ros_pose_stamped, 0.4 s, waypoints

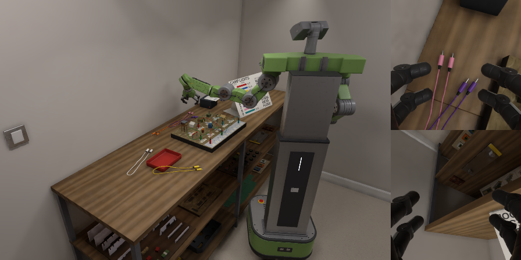R 504 -121 87, 57 10 -82, -18 98 0, 90, tips 19 -53 147, 18 53 146, -18 53 147, -18 -53 147. L 406 709 127, 52 -11 -85, -20 -98 0, 58, tips 19 37 138, 18 -37 138, -18 -37 137, -18 37 137. Base. Camera -1567 499 921, 88 8 -47, 9 -100 0
right_pose: {position: {x: 0.5037, y: -0.1208, z: 0.0875}, orientation: {x: -0.084, y: 0.949, z: 0.027, w: 0.301}}
right_gripper: {position: 0.0898}
right_thumb: {thumb_x: 0.0186, thumb_y: -0.0529, thumb_z: 0.1467}
right_index: {index_x: 0.0184, index_y: 0.0529, index_z: 0.1465}
right_middle: {middle_x: -0.0184, middle_y: 0.0532, middle_z: 0.1469}
right_ring: {ring_x: -0.0184, ring_y: -0.0530, ring_z: 0.1467}
left_pose: {position: {x: 0.4059, y: 0.7087, z: 0.1274}, orientation: {x: 0.957, y: -0.096, z: 0.273, w: 0.029}}
left_gripper: {position: 0.0576}
left_thumb: {thumb_x: 0.0185, thumb_y: 0.0367, thumb_z: 0.1376}
left_index: {index_x: 0.0184, index_y: -0.0368, index_z: 0.1375}
left_middle: {middle_x: -0.0184, middle_y: -0.0371, middle_z: 0.1371}
left_ring: {ring_x: -0.0184, ring_y: 0.0369, ring_z: 0.1374}
base: {forward: 0.0000, left: 0.0000, turn_left: 0.000}

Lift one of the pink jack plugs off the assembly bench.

right_pose: {position: {x: 0.5036, y: -0.1203, z: 0.0298}, orientation: {x: -0.084, y: 0.949, z: 0.027, w: 0.301}}
right_gripper: {position: 0.0899}
right_thumb: {thumb_x: 0.0188, thumb_y: -0.0533, thumb_z: 0.1470}
right_index: {index_x: 0.0184, index_y: 0.0531, index_z: 0.1471}
right_middle: {middle_x: -0.0184, middle_y: 0.0535, middle_z: 0.1469}
right_ring: {ring_x: -0.0184, ring_y: -0.0533, ring_z: 0.1467}
left_pose: {position: {x: 0.4062, y: 0.7086, z: 0.0699}, orientation: {x: 0.957, y: -0.096, z: 0.273, w: 0.029}}
left_gripper: {position: 0.0581}
left_thumb: {thumb_x: 0.0185, thumb_y: 0.0369, thumb_z: 0.1378}
left_index: {index_x: 0.0184, index_y: -0.0371, index_z: 0.1376}
left_middle: {middle_x: -0.0184, middle_y: -0.0370, middle_z: 0.1377}
left_ring: {ring_x: -0.0184, ring_y: 0.0370, ring_z: 0.1374}
base: {forward: -0.0001, left: 0.0000, turn_left: 0.000}
